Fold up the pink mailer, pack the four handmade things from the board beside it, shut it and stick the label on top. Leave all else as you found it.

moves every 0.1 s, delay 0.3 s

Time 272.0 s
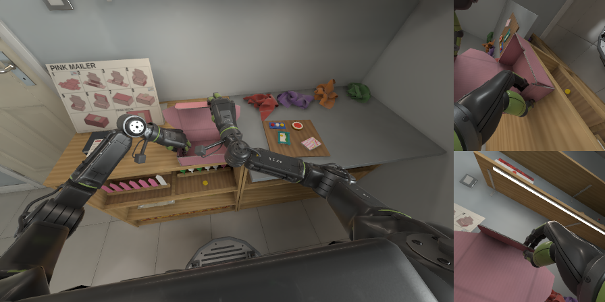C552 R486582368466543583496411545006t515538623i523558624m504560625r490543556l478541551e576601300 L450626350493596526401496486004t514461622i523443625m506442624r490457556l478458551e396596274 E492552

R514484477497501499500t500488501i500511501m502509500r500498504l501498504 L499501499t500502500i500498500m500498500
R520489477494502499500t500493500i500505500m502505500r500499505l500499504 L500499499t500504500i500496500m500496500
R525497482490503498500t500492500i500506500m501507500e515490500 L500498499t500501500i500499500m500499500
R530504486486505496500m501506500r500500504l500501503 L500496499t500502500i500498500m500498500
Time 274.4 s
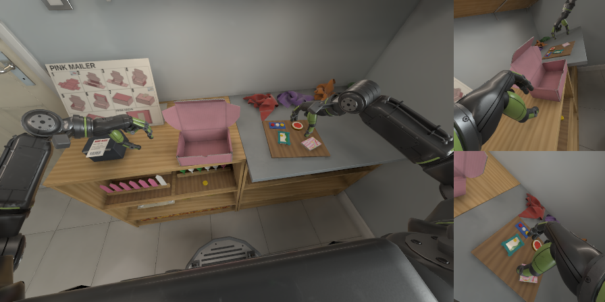C552 R575602362499600502472497596075t515502624i523592625m506592625r490540566l479539559e622568276 L426597339544590505435535432039t514480624i523426625m506427625r490459566l479461560e380591254 E492552

R535508503499491500500 L480494493494489487500
R516503501 L480496494494489488500
R502499499500499499500 L480497494493489488500
L479497494493488487500
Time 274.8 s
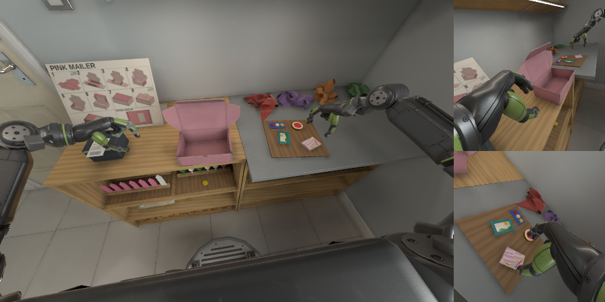C552 R596607365499600500456499590075t515502624i523592625m506592625r490540566l479539559e625565272 L418594336559580506455539419041t515481624i523425625m506425625r490459566l479461560e377590245 E492552

L480497494494488487500
R500499499 L481497494494489488500
L481496493494489488500
L481496493494489487500
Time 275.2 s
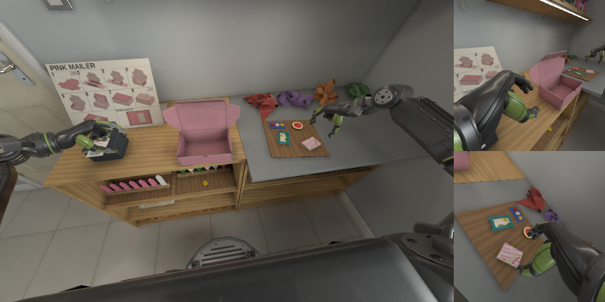C552 R597607365499600500454500589075t515502624i523592625m506592625r490540566l479539559e625565272 L409592334572568510478536409041t515481624i523425625m506425625r490459566l479461560e376591238 E492552

L481496493494489487500
L481497494494489488500e499497483
L480497494493488487500
L480497494493489487500
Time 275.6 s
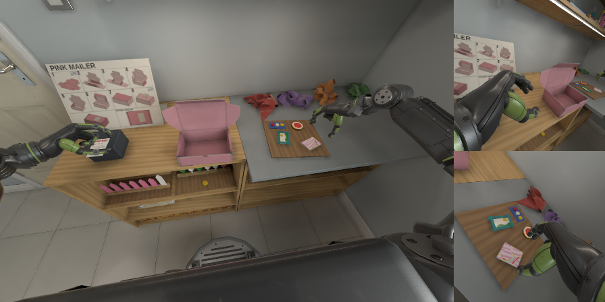C552 R598607365499600500454500589075t515502624i523592625m506592625r490540566l479539559e625565272 L401590332582555518501530405041t515481624i523425625m506425625r490459566l479461560e375591230 E492552

L481497494494489488500
L482497494494489488500
L482497493494489487500
L481498493494488487500
